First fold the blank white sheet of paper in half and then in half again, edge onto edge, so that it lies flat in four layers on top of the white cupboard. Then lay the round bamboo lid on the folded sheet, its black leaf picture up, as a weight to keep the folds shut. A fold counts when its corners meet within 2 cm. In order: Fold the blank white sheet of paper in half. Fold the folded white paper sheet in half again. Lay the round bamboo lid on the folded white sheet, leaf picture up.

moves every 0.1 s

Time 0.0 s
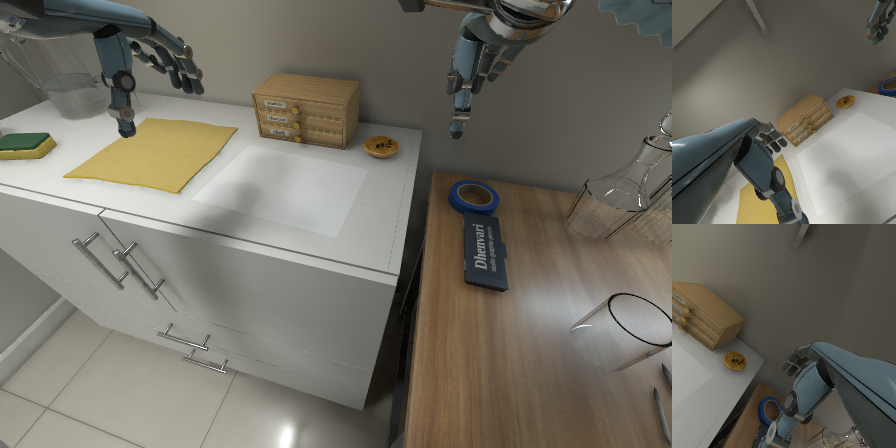C546 R542545351500600500527500596108t516523626i525655627m507655627r489656622l472656603e596523280 L442543349500600500473500404108t516477626i525345627m507345627r489344622l472344603e390553284

hold
R500497499 L500497499
R500490499e497501501 L500491499e497488495
R500483498e494499501 L500483498e495478491
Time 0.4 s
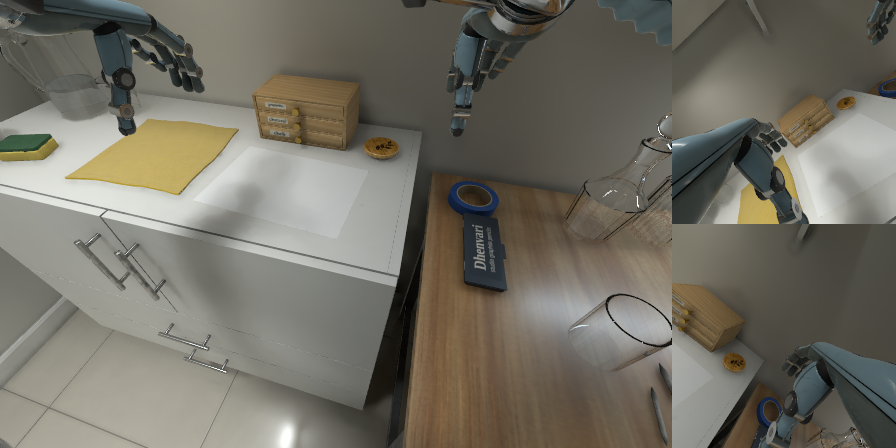C546 R543544352500600500527500596108t516523626i525655627m507655627r489656622l472656603e596525281 L442543349500600500473500404108t516477626i525345627m507345627r489344622l472344603e390553284

R500477498501500500500e494491499 L499477498501500500500e495472490
R500474499e493488499 L500473499e496469493
R500473500e492486500 L500473500e497469494
R500477500e493486499 L500476499e498473494
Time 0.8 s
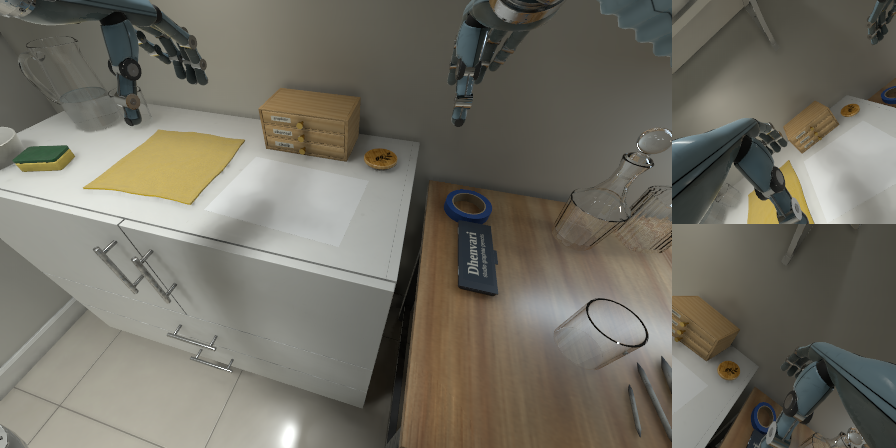C546 R544542355500600500527500596108t516523626i525655627m507655627r489656622l472656603e594530285 L443541353500600500473500404108t516477626i525345627m507345627r489344622l472344603e389549285

R500479499e494486498 L500478499e498475494
R500479500e495485498 L501478500e498474494
R500479500e495485498 L501479500e498475495
R500480500e495487499 L500480500e498477495
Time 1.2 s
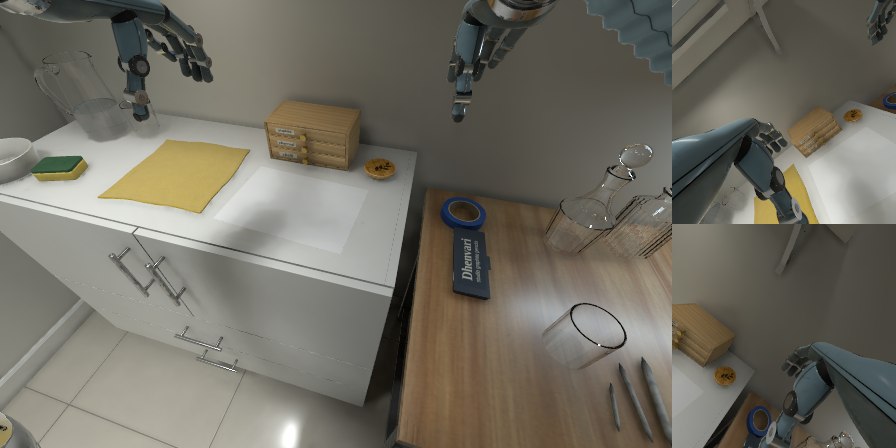C546 R544542358500600500527500596108t516523626i525655627m507655627r489656622l472656603e592533287 L444541356500600500473500404108t516477626i525345627m507345627r489344622l472344603e389547286

R501483500e495489499 L500483500e499479496
R500484500e494491499 L500484500e499480496
R500485500500500500500e494492499 L501485500500500500500e498480495
R500491500e494496499 L501490500e498483495
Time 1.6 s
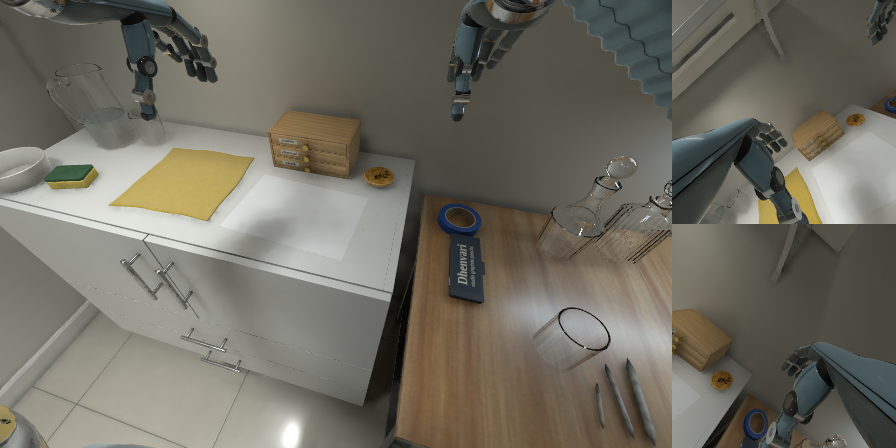C546 R545544361500600500527500596108t516523626i525655627m507655627r489656622l472656603e591537289 L444543358500600500473500404108t516477626i525345627m507345627r489344622l472344603e389546286

Re495503501 L500497501e498492496
R501501501
hold
R501498499500500500500
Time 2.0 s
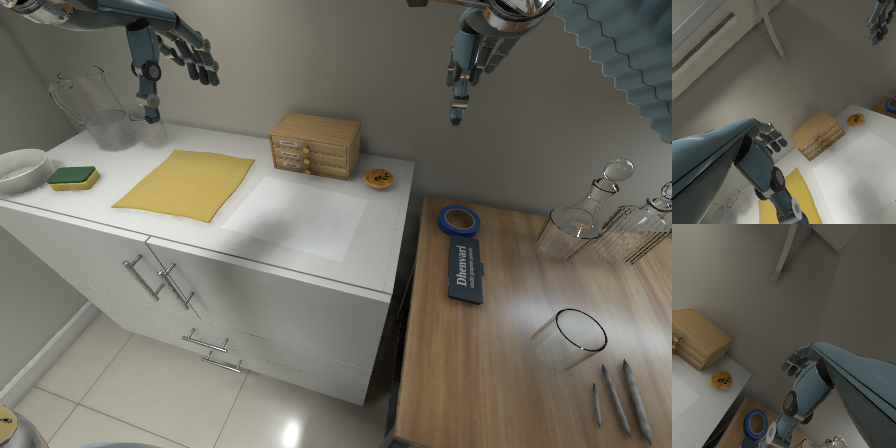C546 R545545361500600500527500596108t516523626i525655627m507655627r489656622l472656603e590539289 L444544359500600500473500404108t516477626i525345627m507345627r489344622l472344603e388545285

R500498498
R498502500500498500500t500502500r500497500l500498502 L502503501499502500500t500498500r500503500l500502502
R492514503498492500500t500505501i500496501m500498500 L505515509498509501500t500495501i500504501m500502500
R488525505497485500500t500505500i500495500m500495500r500495500l500497502 L508525516498515502500t500495500i500505500m500505500r500505500l500503502
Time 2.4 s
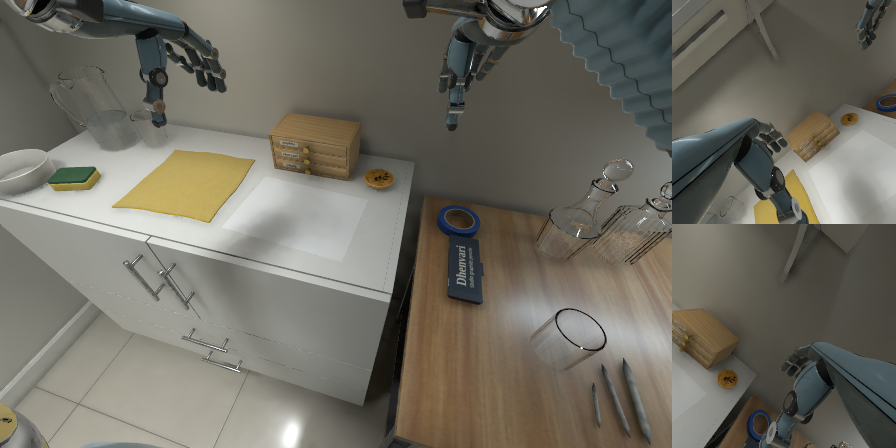C546 R543549362500600498519502598108t516526627i525653628m507654627r489653622l472654605e590540289 L446548362499600498464498407108t516474627i525347628m506346627r489347622l472346605e389547286

R486530506496483500500t500504500i500495500r500495500l501497502 L510530519498517502500t500496500i500505500r500505500l500503502
R486529506496483500500t500503499i500496499m500495500r500495500l500495501 L511530519498518502500t500497499i500504499m500505500r500505500l500505501
R485528505497483500500t500503502i500495500m500495500r500495500 L511529519498518502500t500497502i500505500m500505500r500505500
R485529505497483501500t500503501i500495500m500495500r500495500l500496500 L510529519498518503500t500497501i500505500m500505500r500505500l500504499
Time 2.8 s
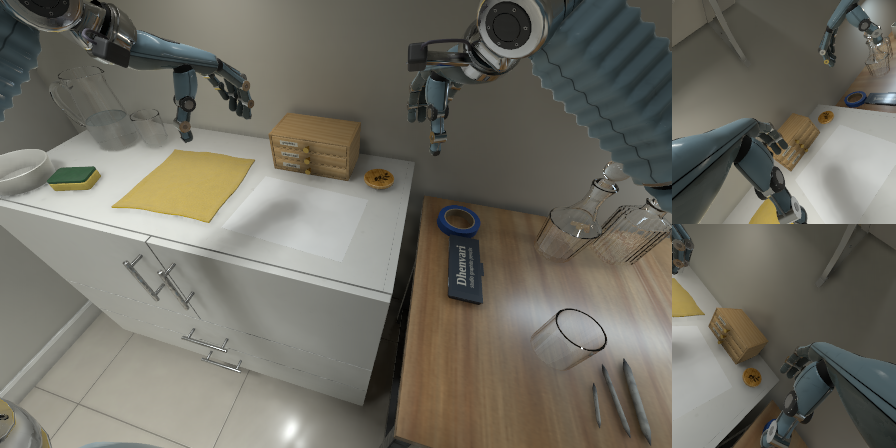C546 R537562364502600493493508599100t516530628i525647627m506647627r489646622l472648607e591548287 L450561370494600495441492420100t516470628i525353627m506353627r489353622l472352607e393553291

R485529505497483501500t500506500i500495500m500495500r500495500l500496499 L510530518498518503500t500494500i500505500m500505500r500505500l500504499
R485529505497483500500i500495500m500495500r500495500l500496500 L511530518498517502500i500505500m500505500r500505500l500505500
R485529506497483500500i500495500m500495500r500495500l500496499 L510530519498517502500i500505500m500505500r500505500l500505500
R485530506496483501500t500509499i500495500m500495500r500495500l500495500 L510529519498517502500t500491499i500505500m500505500r500505500l500505500
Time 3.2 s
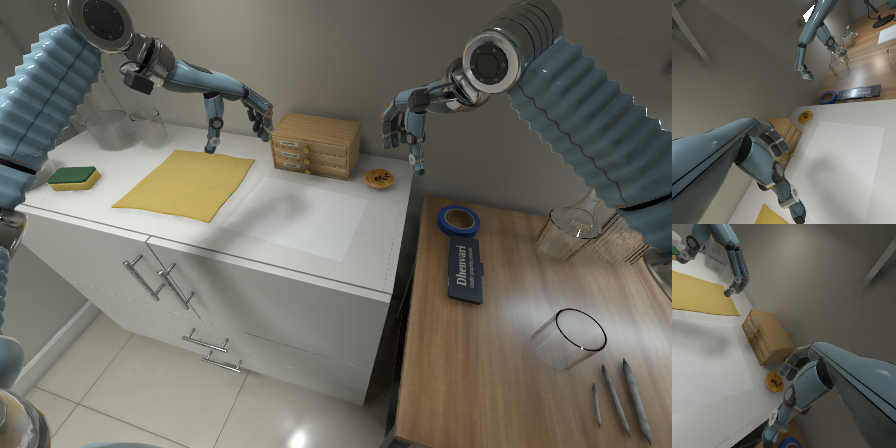C546 R530575367504599488467513594090t516534628i525640627m506641627r489640622l473642606e589554287 L454575378489599493422487439090t516466628i525360627m506359627r489360622l472359606e401557299

R485529505496483501500t500511499i500495500m500495500r500495500l500495500 L510529518498517502500t500489499i500505500m500505500r500505500l500504500
R485529505497483500500i500495500m500495500r500495500l500495500 L510529518499517502500i500505500m500505500r500505500l500505500
R485529505497483500500t500505500i500495500m500495500r500495500l500495500 L510530518499517503500t500495500i500505500m500505500r500505500l500505500
R485529505497483500500t500505500i500495500m500490500r500495500l500496500 L510530518498517503500t500495500i500505500m500510500r500505500l500504500
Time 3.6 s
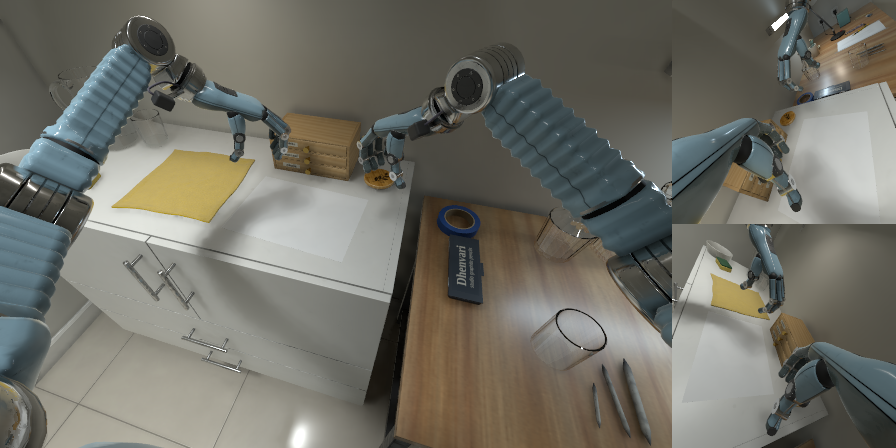C546 R524588369508598483444518581072t516546628i525634627m506635627r489634622l473635606e584559289 L458588386484598493409483463072t516454628i525366627m506365627r489366622l472365607e413559309

R486529505497483500500t500505500i500495500m500495500r500495500l500496500 L510530518498518503500t500495500i500505500m500505500r500505500l500504500
R488531504497485500500t500505500i500495500m500495500r500495500l500496500 L509532516499516503500t500495500i500505500m500505500r500505500l500504500
R492539503498491500500t500501500i500499500m500499500r500496500l500496500 L506539510499510502500t500499500i500501500m500501500r500504500
R496539501500496500500t500504500i500497500m500497500 L503539504500504501500t500496500i500503500m500503500
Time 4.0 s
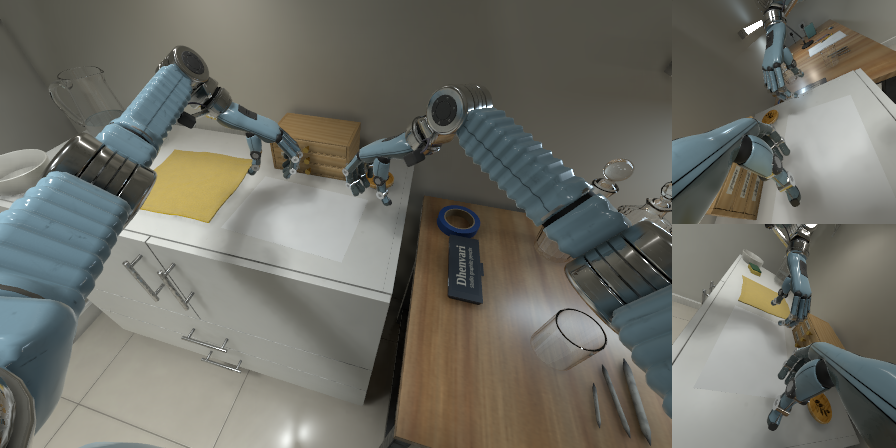C546 R519601370512598481430522569061t516551628i525629627m506629627r489628622l473631606e576562291 L461601392481598493404480481061t516449628i525371627m506371627r489372622l472370607e430555319

R498523499t500501500i500499500m500499500 L500524501t500499500i500501500m500501500
R500506499t500505500i500496500m500499500 Lt500495500i500504500m500501500
Rt500499500i500498500m500499500 Lt500501500i500502500m500501500
hold
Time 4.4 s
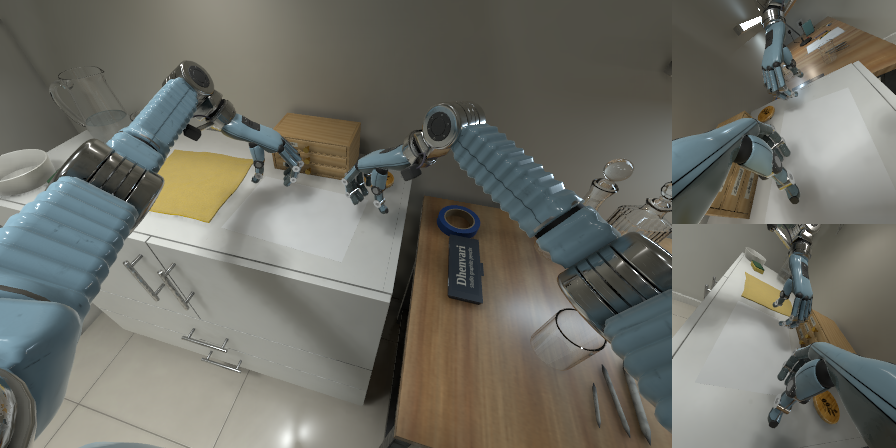C546 R519607371512598482430521568057t516553628i525626627m506627627r489628622l473630606e575566290 L461607392480598494404480482057t516447628i525374627m506373627r489372622l472370607e432557319

R500502500 L500502500
R500509499 L500509500
R500516499 L500516499
R499519499 L500519499
